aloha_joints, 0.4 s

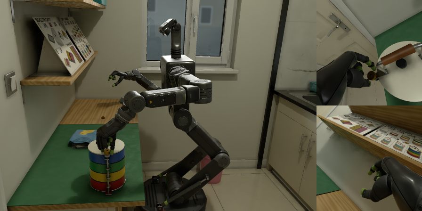R joints -5 29 34 121 100 -55 -48, 421 -318 240, 67 47 -57, 47 33 82, 26, tips 15 18 124, 15 75 125, 7 43 74, -10 40 66, -22 39 59. L joints 71 99 -71 82 95 -51 -2, 385 671 202, 0 0 -100, -97 -26 0, 5, tips -2 -33 125, 31 -62 126, 7 -44 70, -10 -41 62, -22 -40 56. Torso joints 271. Base. Camera 305 1635 700, -11 -94 -31, -99 11 3
[1.246, 1.733, -1.241, 1.426, 1.664, -0.884, -0.043, 0.05, -0.002, -0.033, 0.125, 0.031, -0.062, 0.126, 0.007, -0.044, 0.070, -0.010, -0.041, 0.062, -0.022, -0.040, 0.056, -0.091, 0.500, 0.598, 2.106, 1.741, -0.961, -0.838, 0.27, 0.015, 0.018, 0.124, 0.015, 0.075, 0.125, 0.007, 0.043, 0.074, -0.010, 0.040, 0.066, -0.022, 0.039, 0.059, 0.271, 0.000, 0.000, 0.000]

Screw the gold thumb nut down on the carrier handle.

[1.246, 1.733, -1.241, 1.425, 1.664, -0.884, -0.044, 0.14, 0.016, -0.028, 0.124, 0.015, -0.066, 0.125, 0.007, -0.044, 0.070, -0.010, -0.041, 0.062, -0.021, -0.041, 0.056, -0.091, 0.500, 0.597, 2.106, 1.741, -0.961, -0.838, 0.27, 0.015, 0.019, 0.124, 0.015, 0.075, 0.125, 0.007, 0.043, 0.074, -0.010, 0.040, 0.066, -0.021, 0.039, 0.059, 0.271, 0.000, 0.000, 0.000]
